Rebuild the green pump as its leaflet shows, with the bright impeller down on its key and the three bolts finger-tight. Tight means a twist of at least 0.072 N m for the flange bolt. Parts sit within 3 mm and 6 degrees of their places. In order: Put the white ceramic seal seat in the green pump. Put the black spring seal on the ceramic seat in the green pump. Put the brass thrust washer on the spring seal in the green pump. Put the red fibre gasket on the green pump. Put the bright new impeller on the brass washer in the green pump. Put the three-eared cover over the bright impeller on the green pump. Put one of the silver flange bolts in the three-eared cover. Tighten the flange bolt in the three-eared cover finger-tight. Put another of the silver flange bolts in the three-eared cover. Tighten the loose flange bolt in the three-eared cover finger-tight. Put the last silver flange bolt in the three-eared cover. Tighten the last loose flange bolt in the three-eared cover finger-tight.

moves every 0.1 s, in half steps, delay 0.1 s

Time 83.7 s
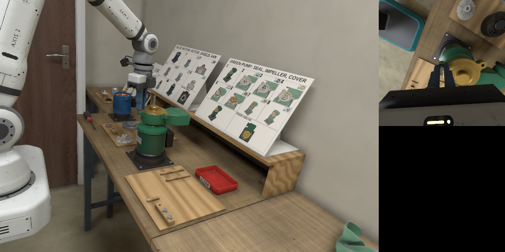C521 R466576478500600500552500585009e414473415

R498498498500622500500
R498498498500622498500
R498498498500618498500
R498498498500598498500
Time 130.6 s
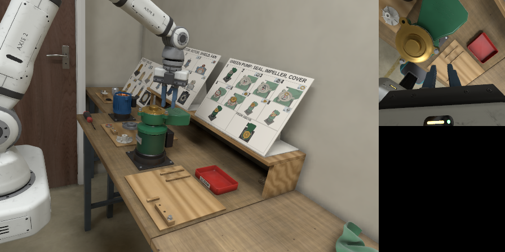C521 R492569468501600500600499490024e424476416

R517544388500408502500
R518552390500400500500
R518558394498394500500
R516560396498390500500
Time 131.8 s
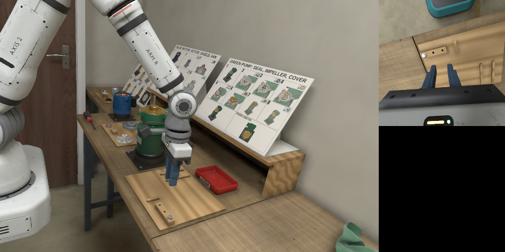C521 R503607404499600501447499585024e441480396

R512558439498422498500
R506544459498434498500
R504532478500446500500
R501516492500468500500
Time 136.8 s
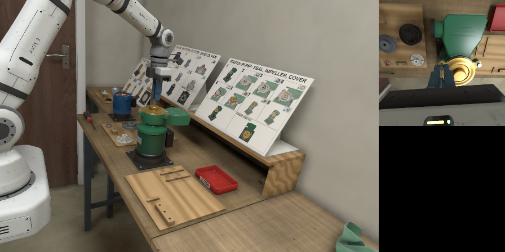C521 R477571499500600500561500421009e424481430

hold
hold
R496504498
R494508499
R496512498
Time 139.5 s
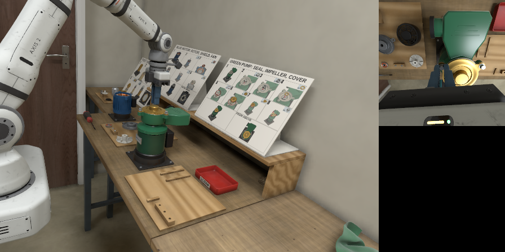C521 R477575499501600500561500421009e424481431

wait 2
R500508502
R502508502
R502506502
R502506500
hold
R502506498
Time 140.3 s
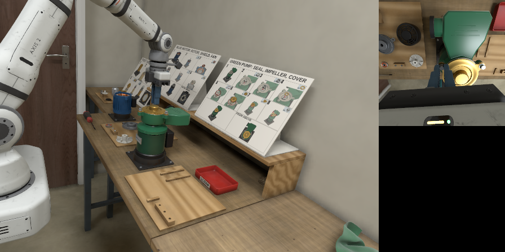C521 R477575499500600500561500421009e424482431

hold
R500506496
R498506496
hold
R496508496
hold
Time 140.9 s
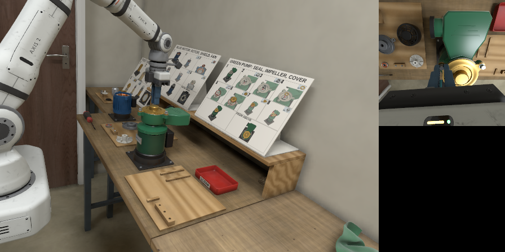C521 R477575499501600501561500421009e424481430

R494508499
R494506501
hold
R492508503
R494508503
R494508505
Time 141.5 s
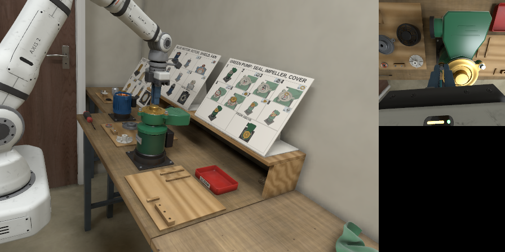C521 R477575499501600500561499421009e424481430

R497506506
hold
R499508506
hold
R501506506
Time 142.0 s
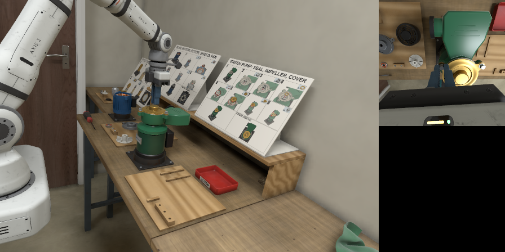C521 R477575499501600500561499421009e424482431

R502506504
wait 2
R502506500
R504506500
R502506500
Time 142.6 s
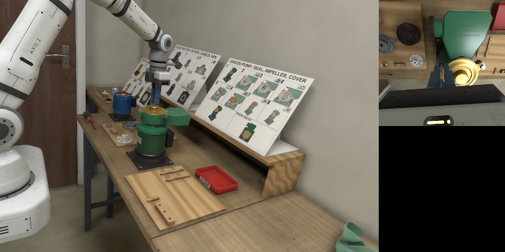C521 R477575499500600500561500421009e425482431

R500506498
R500506496
hold
R498506496
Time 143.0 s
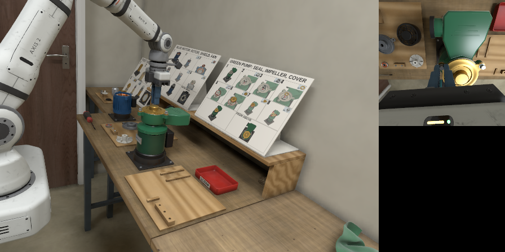C521 R477575499501600501561500421009e424481430

R496508498
R494508497
R494506499
hold
R494508501
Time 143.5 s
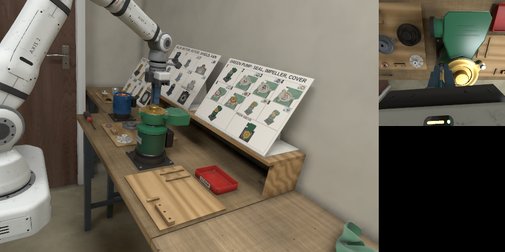C521 R477575499501600501561500421009e424481430

R492508503
R494508503
R496506500
R496508502
R494508503
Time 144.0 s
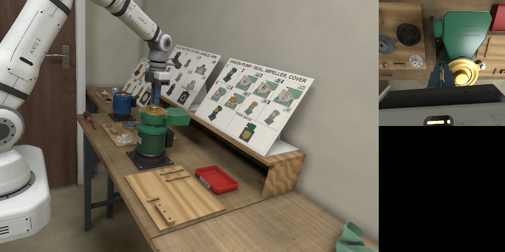C521 R477575499501600500561499421009e424481431

R494506501
R496506500
R496508502500502502500
hold
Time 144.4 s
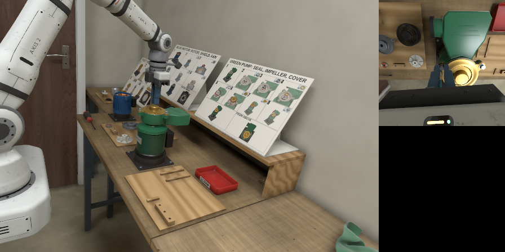C521 R477575499501600500561499421009e424481430

R494506501500500502500
R496506500500494502500
R496508502
hold
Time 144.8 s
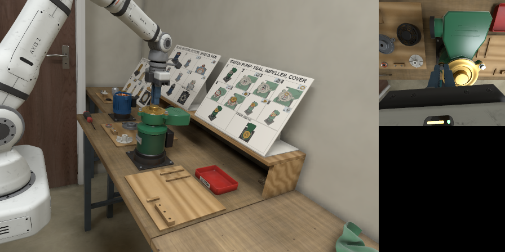C521 R477575499501600500562500422009e424481430

R494506501500506502500
hold
R496508502
R494508503498496502500
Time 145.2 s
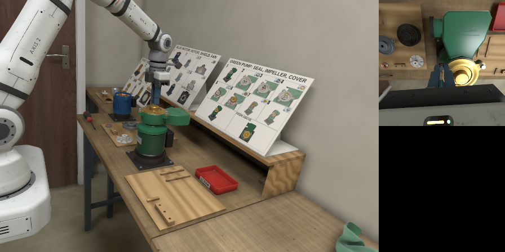C521 R477575499501600501560500420009e424481430

R494508503498492502500
R496506502500496502500
R496506504500504502500
R494506505500508502500
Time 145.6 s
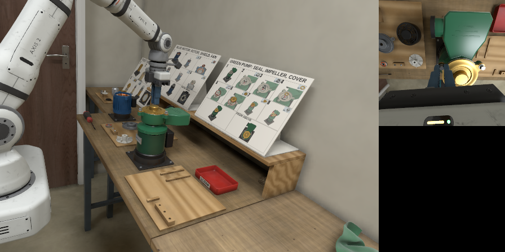C521 R477575499501600500561500421009e424482431

R496508502500504500500
R498508502500496500500
R498506504500492502500
R496506502
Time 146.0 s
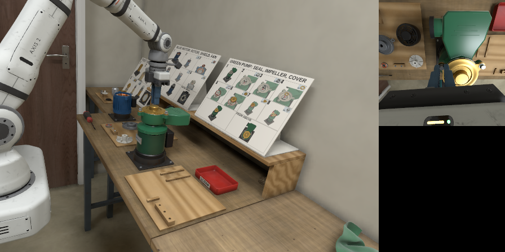C521 R477575499501600500562499421009e424482431

R498506502500502502500
R498506500500508500500
hold
R496508500500498500500
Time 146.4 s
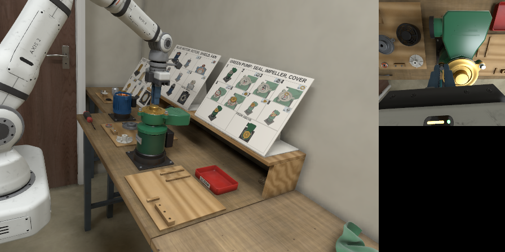C521 R477575499501600500560500420009e424482431

R496506500500492500500
hold
R496508500500500502500
R494508501500506502500
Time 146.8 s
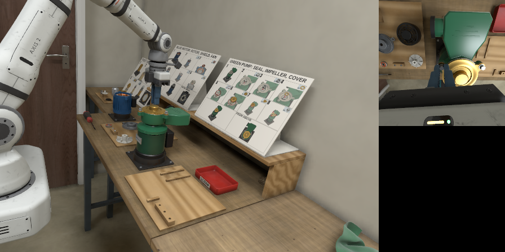C521 R477575499501600500562500421009e424481430

R494506503
hold
R494508505498494502500
hold
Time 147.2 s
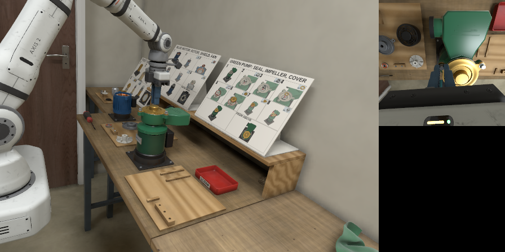C521 R477575499501600500560500420009e424481430

R496508504500498502500
R496506504502504502500
R499506506500506502500
hold
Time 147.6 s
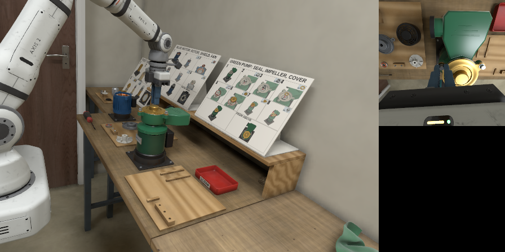C521 R477575499501600500560499420009e424482431

R498506504500496500500
R500506502502492500500
hold
R500506502500504500500
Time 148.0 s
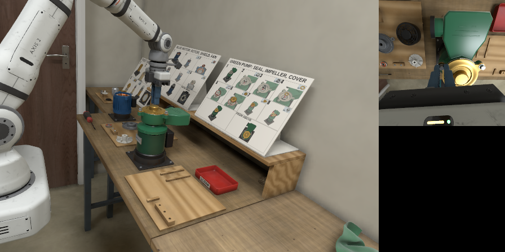C521 R477575499501600500562500422009e424482431

R500506502500508500500
R500506500
R498506498500498500500
R498508498500492500500
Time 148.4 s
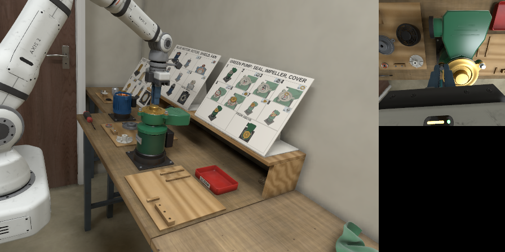C521 R477575499501600500560500420009e424482431

hold
R496506498500502502500
R494506499500508502500
hold
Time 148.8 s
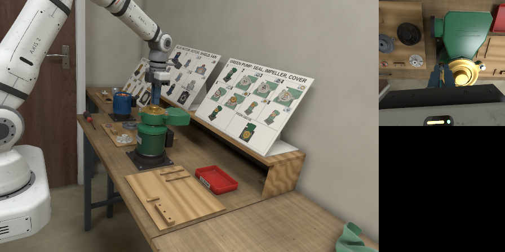C521 R477575499501600501560500420009e424481430

R494508501498500500500
R492508501498494502500
R492506503498492502500
R492508503500498502500
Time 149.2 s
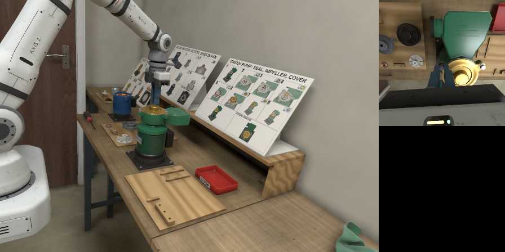C521 R477575499501600500562500421009e424481430

R492508505500506502500
R493506507500508502500
R495508507
R496508504
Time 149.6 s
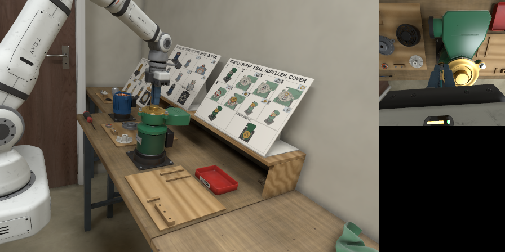C521 R477575499502600500559499420009e424481431

R500506502
R502506500
R504508498
hold
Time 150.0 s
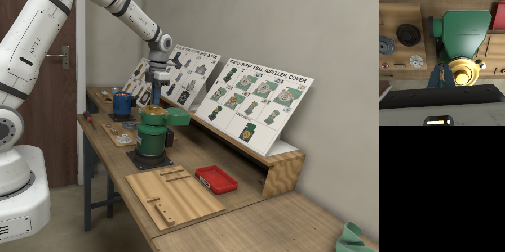C521 R477575499501600501559500420009e424482431

R504506496
hold
R502506498
R504508498498496500500
R506508495498492500500
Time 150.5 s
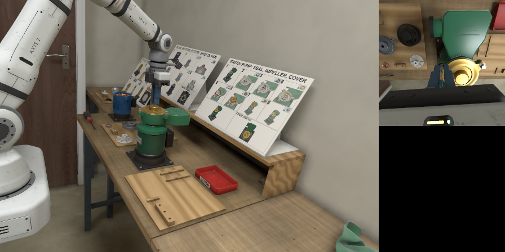C521 R477575499500600501560500420009e424482431

hold
R508506495498500500500
R508506495498506500500
R509506493498508498500
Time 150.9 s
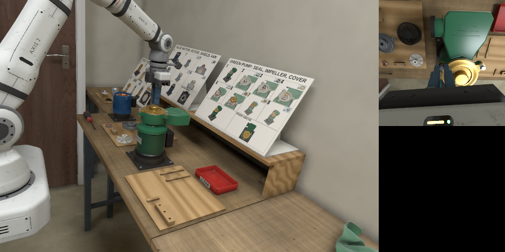C521 R477575499500600500561501421009e425482431

R502500500500498500500
hold
hold
hold
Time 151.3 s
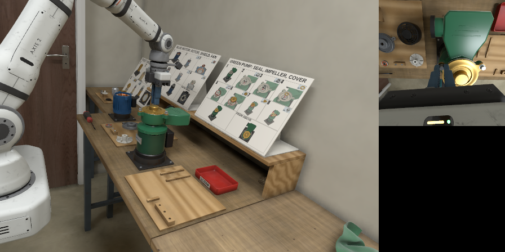C521 R477575499499600500562501422009e425482431

hold
R502500500500516500500
R502500500500536500500
R502500500500572498500
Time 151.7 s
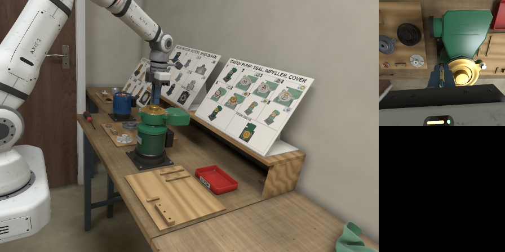C521 R477575499499600501553501415009e425482431

R502500500500600498500
R502500500500618498500
R502500500500622498500
R504500500500622498500
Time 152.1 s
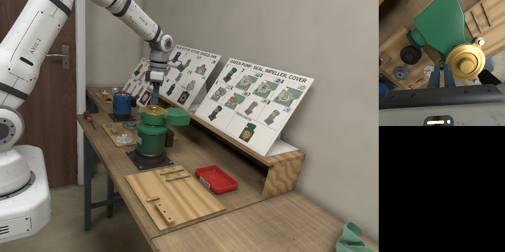C521 R477575499500600501492501400009e425482431

R504500500500622498500
R504500498500622498500
R504500498500622498500
R504500498498622498500
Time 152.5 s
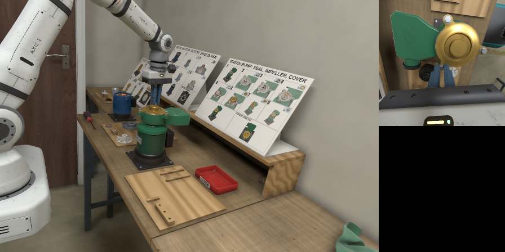C521 R477575500500600501415501447009e425482431

R504500498498622498500
R504500498500622498500
R504500496500622498500
R502500496500624498500
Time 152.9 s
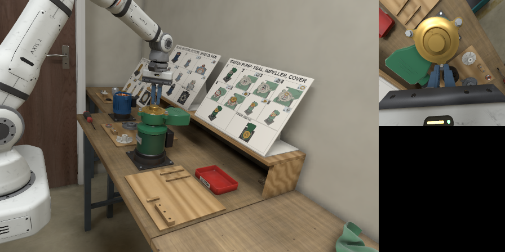C521 R477575500500600500402500518009e425482431

R502500496500624498500
R502500496500622498500
R502500496500622500500
R500500496500622500500
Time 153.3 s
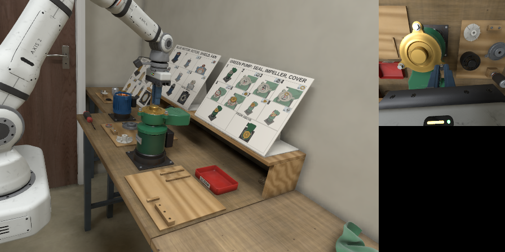C521 R477575499500600500457500590009e425482431

R500500496498622500500
R500500496498622498500
R500500496500622498500
R500500498500622498500
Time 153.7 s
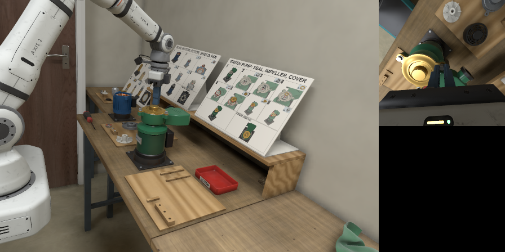C521 R477575499500600499529501596009e425482431

R500500498500622500500
R500500498500620500500
R500500498500616498500
R500500498500598498500
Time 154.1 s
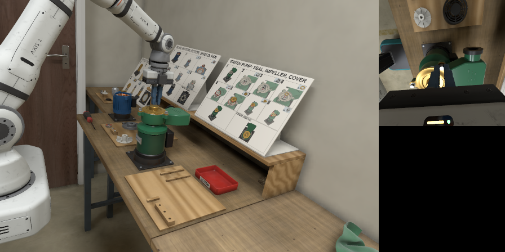C521 R477575499499600500590501543009e425482431

R500500500500574498500
R500500500500550500500
R500500500500532500515
R500500500500508500507
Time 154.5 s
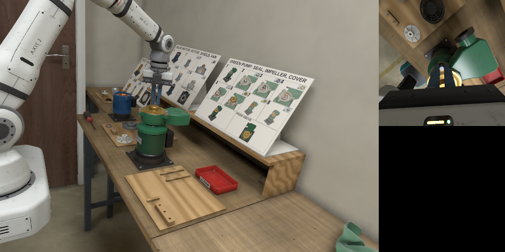C521 R477575499499600500600501494009e425482431

R502500500500482500500
R500500500500448500500
R500500500500420500500
R498498500500398500500
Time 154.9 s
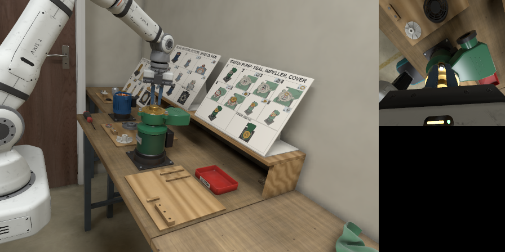C521 R477576499499600500599501516016e425482431

R500498500500386500500
R500500500500380502500
R500500500500380502500
R500500500500380502500
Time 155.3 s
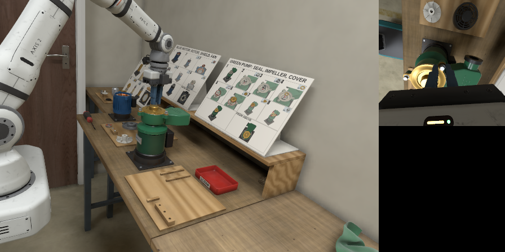C521 R477576499499600500550501587016e425482431

R500500500500380500500
R500500500500378500500
R500500500500378500500
R500498500498380502500
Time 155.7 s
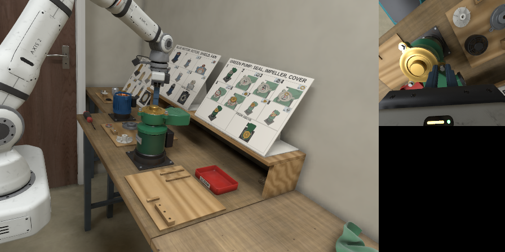C521 R477576499500600500468500595016e425482431

R500498500498380502500
R500500500500380500500
R500500500500378500500
R498500498500378500500
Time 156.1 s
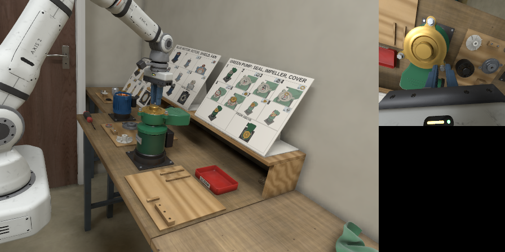C521 R477575499501600500409501540016e425482431

R500500500500380502500
R500500500500380502500
R500500500500380502500
R498500500500378500500
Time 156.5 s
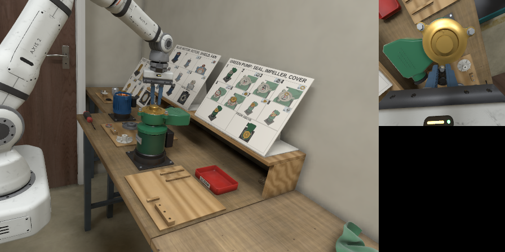C521 R477575499500600500405500469016e425482431

R500500500500378500500
R500498500500380500500
R500500500500380500500
R500500500500380502500
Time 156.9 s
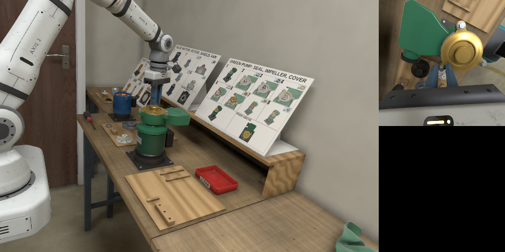C521 R477576499500600501469501405016e425482431

R500500500500384502500
R500500500500406500500
R500500500500434500484
R498498500500462500500
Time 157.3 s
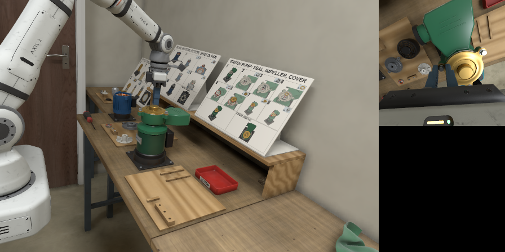C521 R477576499500600501534501406016e425482431

R500500500500480500500
hold
hold
hold
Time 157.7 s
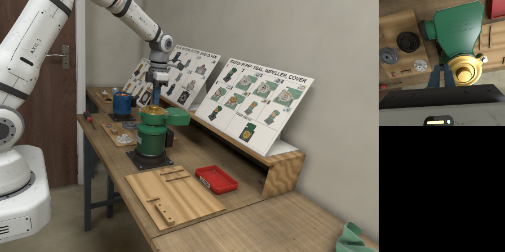C521 R477576499500600501543501410009e425482431

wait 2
R500500498500540500500
R500500498500580500500
R500500498500606500500
R500500498500614498500
